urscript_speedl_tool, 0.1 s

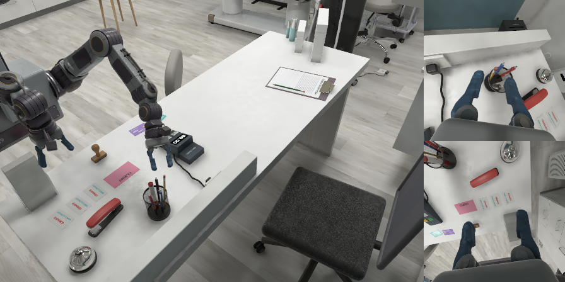R -477 646 678, 0 100 0, -64 0 -77, 72. L -197 772 746, 19 68 -71, -93 -10 -35, 36. Base. Camera 962, -3 67 74, 100 4 0

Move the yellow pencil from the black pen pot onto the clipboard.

speedl(in_tool([0.000, 0.000, 0.000, 0.00, 0.00, 0.00]), a=5) # right
rq_move(0) # right
speedl(in_tool([-0.010, -0.002, 0.045, -0.06, 0.23, -0.08]), a=5) # left
rq_move(128) # left
set_base([0.000, 0.000, 0.00])
